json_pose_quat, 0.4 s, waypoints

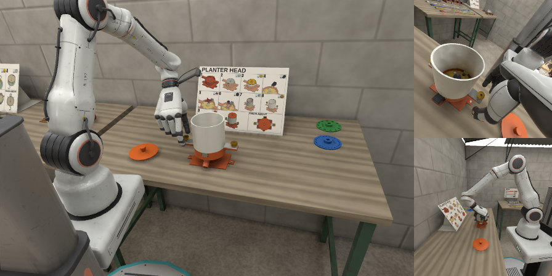R 408 -210 103, 0 -17 -99, -100 0 0, 45, tips 22 21 175, 22 112 176, 9 62 105, -14 57 94, -30 55 84. Base. Camera -460 -455 627, 84 15 -52, 13 -99 -7
{"arm": {"position": [0.408, -0.210, 0.103], "rotation": [0.061, 0.705, -0.704, 0.061], "gripper": 0.045, "thumb": [0.022, 0.021, 0.175], "index": [0.022, 0.112, 0.176], "middle": [0.009, 0.062, 0.105], "ring": [-0.014, 0.057, 0.094], "little": [-0.030, 0.055, 0.084]}, "base": [0.000, 0.000, 0.000]}

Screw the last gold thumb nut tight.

{"arm": {"position": [0.434, -0.210, 0.103], "rotation": [0.061, 0.705, -0.704, 0.062], "gripper": 0.046, "little": [-0.030, 0.056, 0.084]}, "base": [0.001, 0.000, 0.000]}
